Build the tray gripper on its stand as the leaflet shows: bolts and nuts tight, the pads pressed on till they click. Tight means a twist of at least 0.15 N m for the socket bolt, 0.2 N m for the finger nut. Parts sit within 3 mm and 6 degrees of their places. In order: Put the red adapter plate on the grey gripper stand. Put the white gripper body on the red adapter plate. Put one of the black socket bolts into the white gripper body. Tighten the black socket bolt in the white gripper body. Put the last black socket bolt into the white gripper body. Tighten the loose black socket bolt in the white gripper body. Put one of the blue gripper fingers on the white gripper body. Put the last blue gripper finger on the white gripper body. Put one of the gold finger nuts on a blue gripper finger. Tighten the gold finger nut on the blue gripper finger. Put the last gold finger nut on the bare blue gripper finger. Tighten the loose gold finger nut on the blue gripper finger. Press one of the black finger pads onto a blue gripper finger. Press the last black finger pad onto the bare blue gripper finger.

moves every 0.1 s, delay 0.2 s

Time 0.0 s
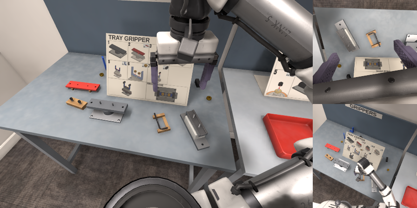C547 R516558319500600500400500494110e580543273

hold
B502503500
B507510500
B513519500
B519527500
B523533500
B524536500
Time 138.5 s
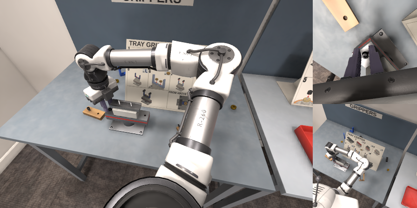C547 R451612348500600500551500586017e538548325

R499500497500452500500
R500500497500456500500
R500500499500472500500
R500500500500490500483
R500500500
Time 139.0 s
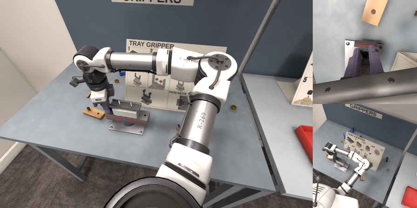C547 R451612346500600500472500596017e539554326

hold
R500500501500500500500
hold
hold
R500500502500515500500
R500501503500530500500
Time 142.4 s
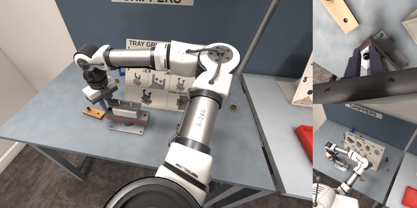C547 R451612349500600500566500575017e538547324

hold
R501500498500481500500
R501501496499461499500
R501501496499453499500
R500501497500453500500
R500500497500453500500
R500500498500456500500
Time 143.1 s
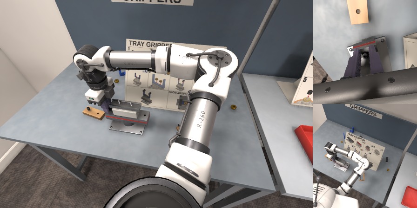C547 R451612347500600500502500600017e539551325

R500500499500472500500
R500501499500489500483
hold
hold
hold
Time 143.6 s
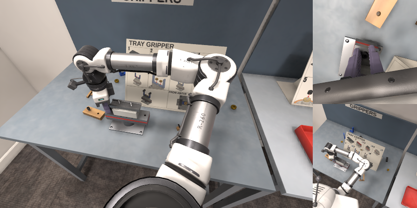C547 R451612346500600500468500595013e539554326

hold
hold
R499500502500515500500
R499501503500530500500
R499501503500536500500
R499501503500536500500
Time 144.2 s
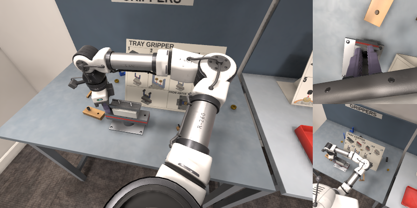C547 R451612347501600500494500600012e539553326

R500501503500537500500
R501501502501535500500
R502501502500527500500
R502501501500518500500
R501501500500513500500
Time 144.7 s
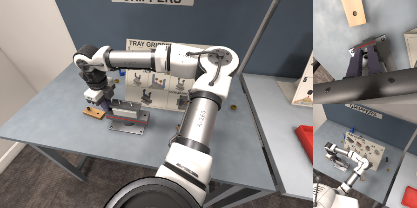C547 R451612348500600500546500589012e538548325

R501501500500512499500
R502501500499512499500
R502501500499512500500
R502501499500507500500
hold
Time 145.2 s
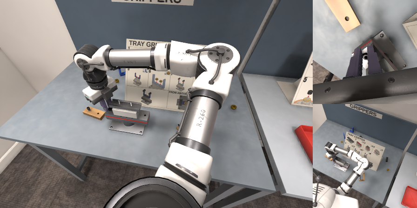C547 R451612348500600500566500575011e538546324

hold
R500500500500500500500
hold
hold
hold
R501500500500500500514
R500500500500500500506
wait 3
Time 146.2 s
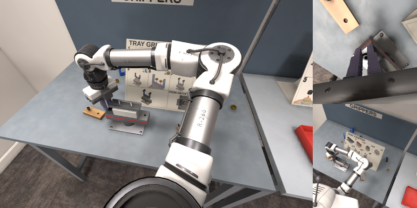C547 R451612349499600501567500575011e538546324

hold
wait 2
R501500498499480499500
R501501496499461499500
R500501496500453499500
R500500497500453500500
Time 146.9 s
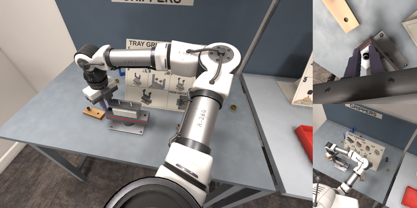C547 R451612348500600500544500590017e538548325

R500500497500453500500
R500501498500456500500
R500500498500472500500
R500501499499490500483
hold
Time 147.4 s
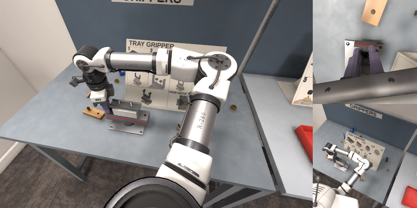C547 R451612346500600501472500596017e539554326

R501500500500500500500
hold
hold
hold
hold
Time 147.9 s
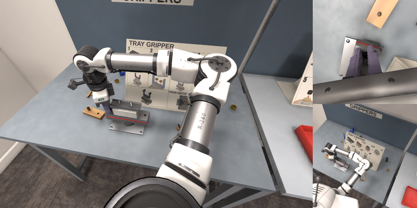C547 R451612346500600500468500595012e539554326

hold
R500501502500515499500
R500501503500529499500
R500501503500535500500
R501501503501535500500
R501501503501527500500
R500501502500518500500
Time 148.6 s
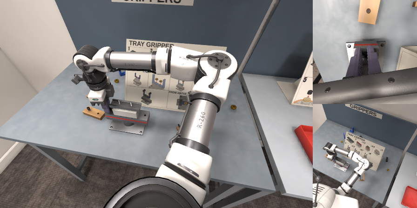C547 R451612347500600500513500599012e539550325

R500501502500514500500
R501501502500513500500
R501501501500512500500
R501501501500512500500
R501501501500513500500
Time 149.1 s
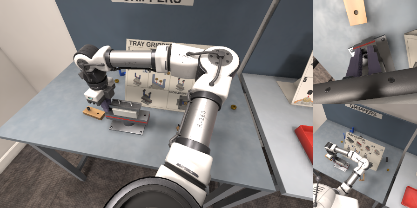C547 R451612347500600500539500592012e538548325

R501501501500513500500
R501501501500513499500
R502501501500513499500
R502501501500512500500
R502501500500511500500
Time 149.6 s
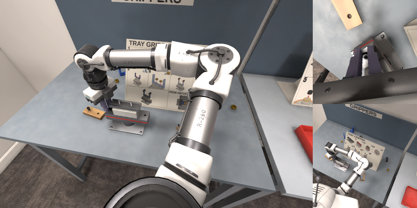C547 R451612348500600500558500582012e538547324

R502501500500508499500
hold
hold
R500500500500500500500
hold
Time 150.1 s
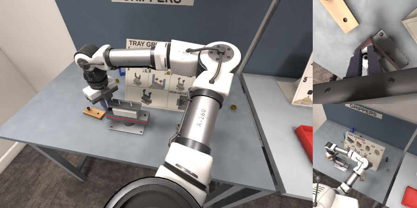C547 R451612348500600500567500574012e538546324

hold
hold
R501500500500500500514
R500500500500500500505
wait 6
R501500498500480500500
R501500497500461500500
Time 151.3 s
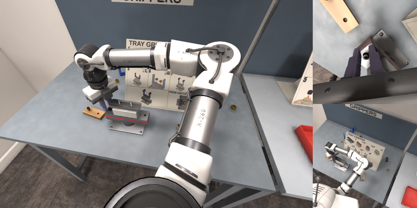C547 R451612348500600500567500574017e538546324

R500500496500453500500
R500500496500453500500
R500500497500452500500
R500500498500456500500
R500500499500472500500
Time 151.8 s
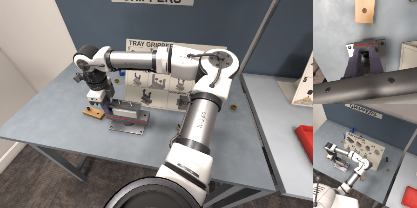C547 R451612347500600500485500599017e539552325

R500500499500490499483
hold
R500500500500500500500
hold
hold
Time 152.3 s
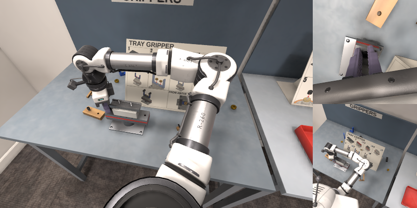C547 R451612346500600500468500595012e539553326

hold
R500501502500515500500
R499501503500529500500
R499501503500535500500
R499501503501536500500
R500501503501537500500
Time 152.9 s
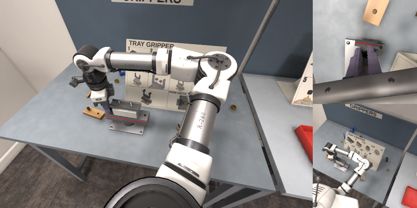C547 R451612347501600499501501600012e538551326

R501501502501535500500
R501501502500526500500
R501501501500518500500
R502501500500514500500
R502501500500512500500
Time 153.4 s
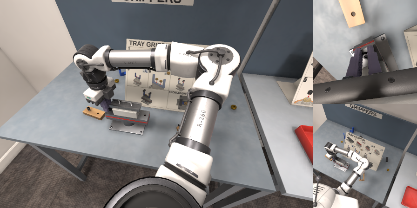C547 R451612348500600500548500588012e538547324

R502501500499512499500
R502501499499512499500
hold
hold
hold
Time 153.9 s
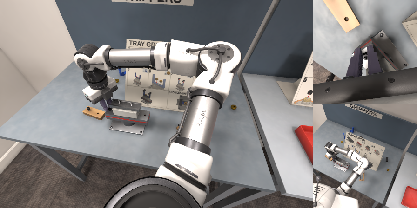C547 R451612348500600500566500575011e538545324

R500500500500500500500
hold
hold
hold
R500500500500500500500
hold
hold
hold
R500500500500500500515
R500500500500500500506
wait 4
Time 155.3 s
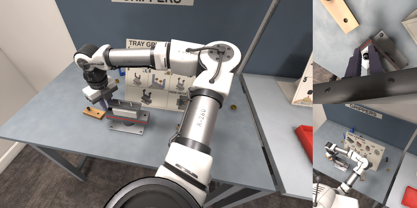C547 R451612349500600500566500575021e538545324

hold
hold
R502501498499493499500
R503501497499485499500
R502501498500482500500
R502501499500482500500
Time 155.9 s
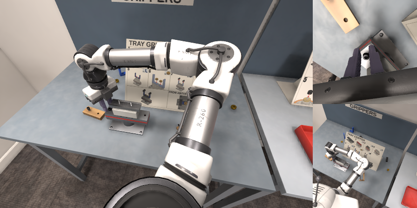C547 R451612348501600500558500581017e538546324

R501501499500482500500
R501501499499482500500
R501500498499482500500
R501500498500481500500
R501500498500481500500
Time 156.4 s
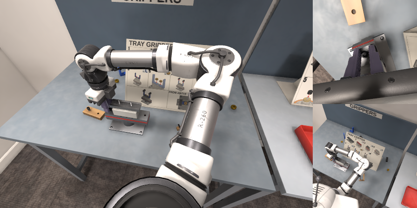C547 R452612347500600499532500595017e539549324

R502500499500482500500
R502500499500482500500
R501500498500484500500
R500500499500490500500
hold
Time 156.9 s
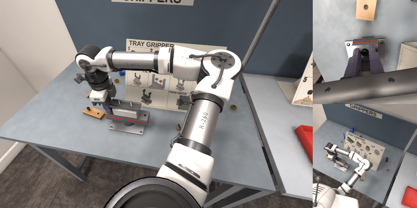C547 R453612346500600500495500600017e540551325

hold
hold
R499500500
R499500500500500500483
R499500500
hold
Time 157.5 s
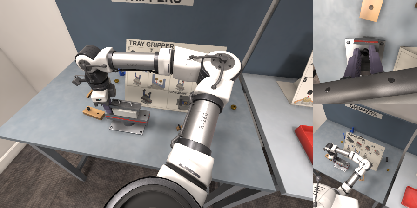C547 R452612346500600500492500600017e540551325

hold
hold
hold
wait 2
R500500500500503500500
R500500500500507500500
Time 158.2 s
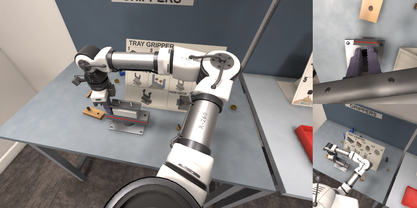C547 R452612347500600500492500600012e540551325

R500500500500509500500
R500500500500509500500
R500500500500507500500
R500500500499505500500
R500500500499504500500
